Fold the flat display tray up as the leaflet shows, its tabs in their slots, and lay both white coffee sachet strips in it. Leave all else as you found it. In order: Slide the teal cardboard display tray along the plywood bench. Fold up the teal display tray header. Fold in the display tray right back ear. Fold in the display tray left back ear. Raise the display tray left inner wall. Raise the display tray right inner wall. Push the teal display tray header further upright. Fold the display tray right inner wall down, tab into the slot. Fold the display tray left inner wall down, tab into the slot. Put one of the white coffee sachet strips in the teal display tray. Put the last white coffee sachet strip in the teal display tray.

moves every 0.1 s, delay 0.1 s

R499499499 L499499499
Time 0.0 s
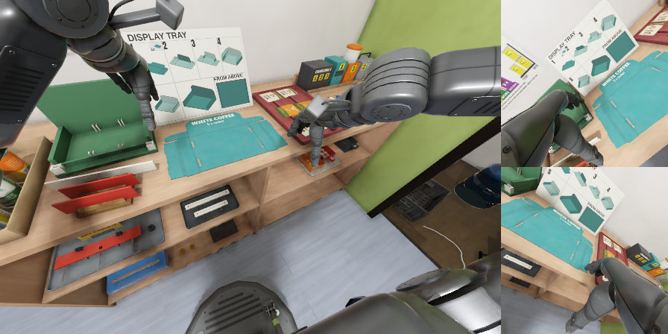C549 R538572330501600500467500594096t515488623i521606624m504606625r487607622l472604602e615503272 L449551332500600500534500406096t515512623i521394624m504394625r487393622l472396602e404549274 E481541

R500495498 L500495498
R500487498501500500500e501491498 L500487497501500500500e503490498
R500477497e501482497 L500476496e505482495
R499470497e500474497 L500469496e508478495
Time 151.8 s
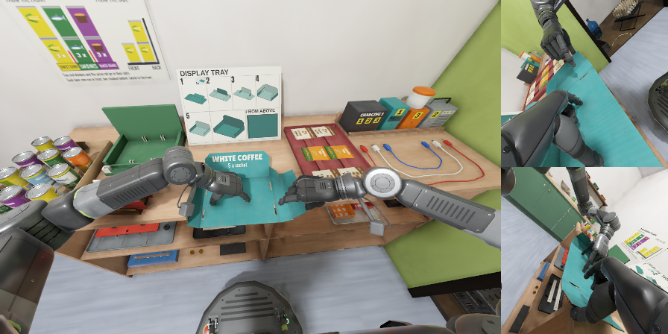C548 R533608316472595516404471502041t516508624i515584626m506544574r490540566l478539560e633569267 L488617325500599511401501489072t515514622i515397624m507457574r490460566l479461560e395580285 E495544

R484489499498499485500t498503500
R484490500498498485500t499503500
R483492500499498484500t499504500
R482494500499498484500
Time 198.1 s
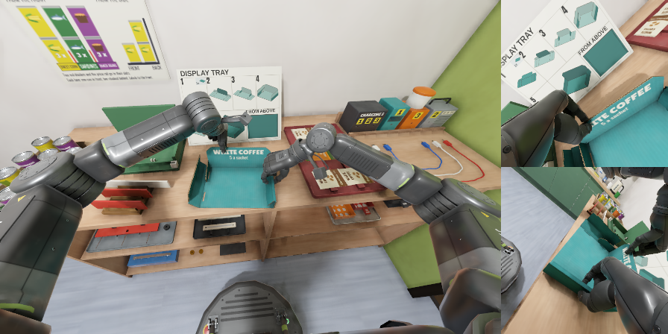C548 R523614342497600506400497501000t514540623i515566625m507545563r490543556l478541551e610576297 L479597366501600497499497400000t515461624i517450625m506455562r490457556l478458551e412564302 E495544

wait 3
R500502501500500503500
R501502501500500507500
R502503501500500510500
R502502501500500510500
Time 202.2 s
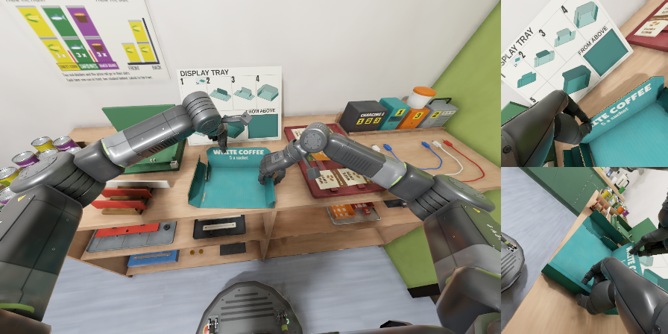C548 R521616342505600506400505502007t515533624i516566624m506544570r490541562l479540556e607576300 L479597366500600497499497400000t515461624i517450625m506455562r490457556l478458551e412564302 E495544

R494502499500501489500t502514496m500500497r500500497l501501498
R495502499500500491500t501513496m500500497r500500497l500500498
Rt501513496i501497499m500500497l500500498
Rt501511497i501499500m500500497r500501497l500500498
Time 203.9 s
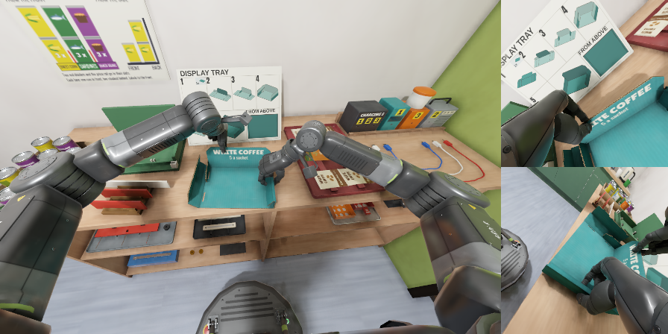C548 R521616342506600506400506502005t514535623i516565624m506545563r490543556l478541551e607576300 L479597366500600497499497400000t515461624i517450625m506455562r490457556l478458551e412564302 E495544

R501501500500500504500
R501501500500500504500
Rt504530485i504475490
hold
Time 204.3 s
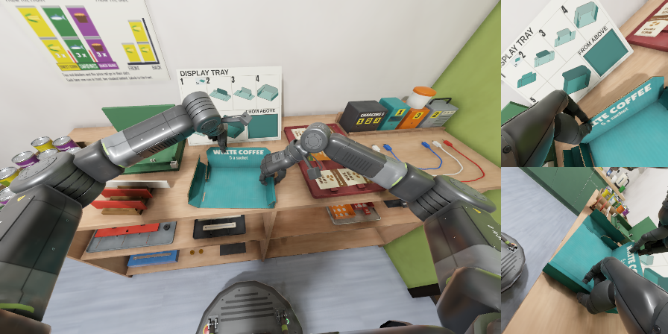C548 R522616342501600506400501502004t514537623i516566625m506545563r490543556l478541551e608577298 L479597366501600497499497400000t515461624i517450625m506455562r490457556l478458551e412564302 E495544

hold
hold
hold
hold
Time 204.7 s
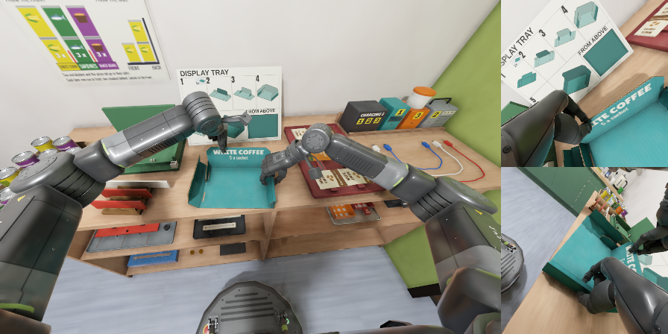C548 R522616342501600506400501502003t515537623i517566625m506545563r490543556l478541551e608577298 L479597366500600497499497400000t515461624i517450625m506455562r490457556l478458551e412564302 E495544

hold
hold
hold
hold
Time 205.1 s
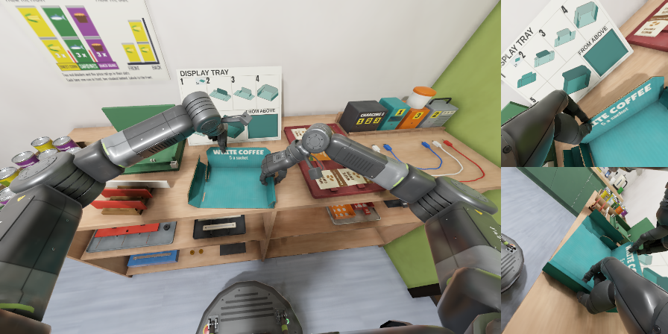C548 R522616342501600506400501502003t515537623i517566625m506545563r490543556l478541551e608577298 L479597366500600497499497400000t515461624i517450625m506455562r490457556l478458551e412564302 E495544

hold
hold
hold
hold
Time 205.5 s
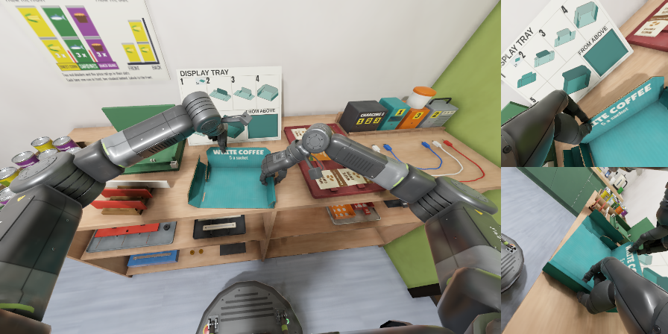C548 R522616342501600506400501502003t515538623i517565625m506545563r490543556l478541551e608577298 L479597366500600497499497400000t515461624i517450625m506455562r490457556l478458551e412564302 E495544

hold
hold
hold
hold
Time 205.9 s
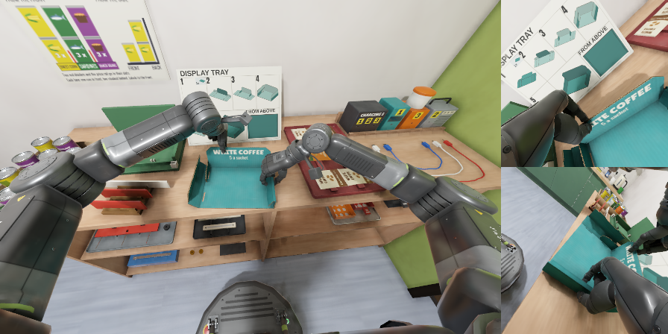C548 R522616342501600506400501502003t515538623i517565625m506545563r490543556l478541551e608577298 L479597366500600497499497400000t515461624i517450625m506455562r490457556l478458551e412564302 E495544

hold
hold
R499500499500499503500
R501500499500499506500
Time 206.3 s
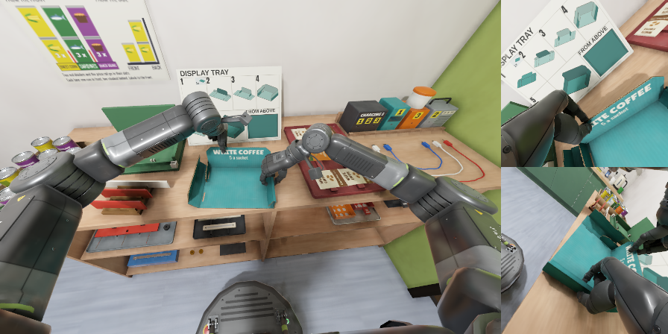C548 R522616342500600506400500502002t515538623i517565625m506545563r490543556l478541551e609577298 L479597366500600497499497400000t515461624i517450625m506455562r490457556l478458551e412564302 E495544

R501500499500499508500e508502492
R501500498500499508500t502527486
R501499498500499508500
R501499498500500508500
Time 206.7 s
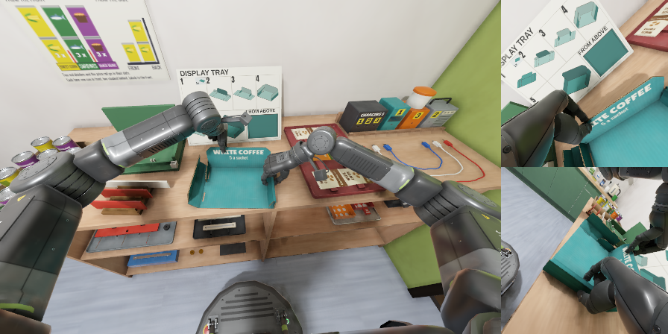C548 R523616342490599506401490501000t515540622i517565625m506545563r490543556l478541551e612578294 L479597366500600497499497400000t515461624i517450625m506455562r490457556l478458551e412564302 E495544

R502499499500500508500
R502498499500499508500t502524489
R502498500500499508500 Lt506470485
R502498500500499508500
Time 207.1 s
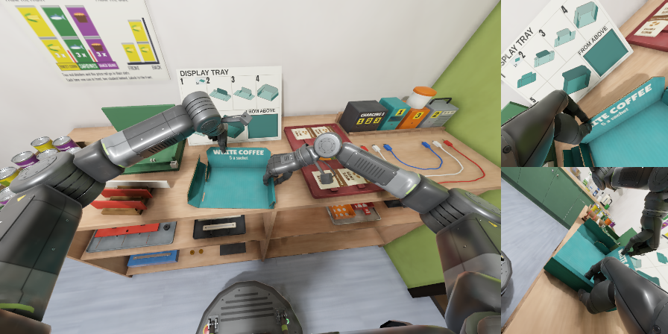C548 R523616341480598505402480500000t515542621i517565625m506545563r490543556l478541551e614580291 L479597366501600497499497400000t515461624i517450625m506455562r490457556l478458551e412564302 E495544

R502498500501500508500t501521489i502474489
R502499499501500507500
R501498500500500505500
hold
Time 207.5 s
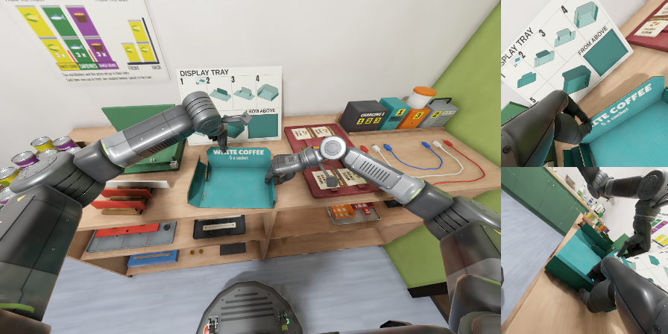C548 R524616341471595506404471500000t514543621i515565624m506546563r490543556l478541551e616582288 L479597366501600497499497400000t515461624i517450625m506455562r490457556l478458551e412564302 E495544

R500498500500500501500
hold
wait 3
R500498499503500501500
R500498498506500501500
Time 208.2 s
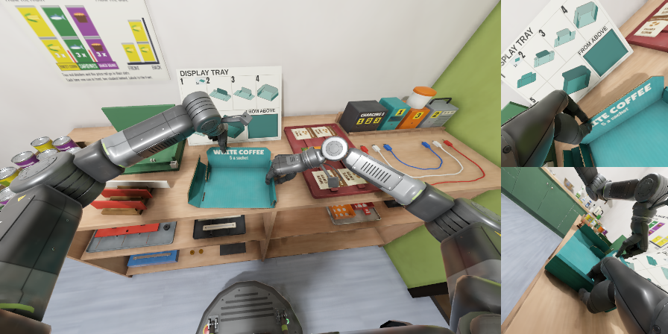C548 R524616341470595506405470500000t514543620i515565625m506546563r490543556l478541551e616582287 L479597366501600497499497400000t515461624i517450625m506455562r490457556l478458551e412564302 E495544

R500499498508500502500t502520491i504474489
R500499498509499502500
R500499498509499502500
R500498498509500501500
